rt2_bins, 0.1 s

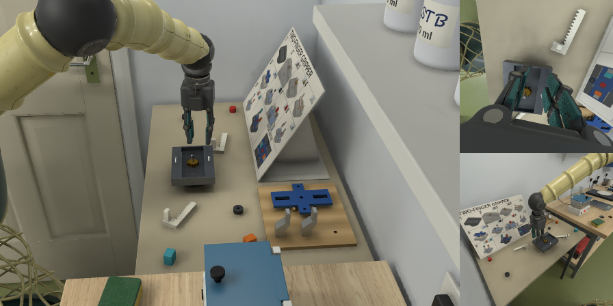R 694 46 53, -1 -4 -100, 97 -25 0, 36. Camera 578 -1078 774, 14 81 -57, 98 -18 0

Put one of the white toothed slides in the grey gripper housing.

0 137 141 125 131 127 127 173
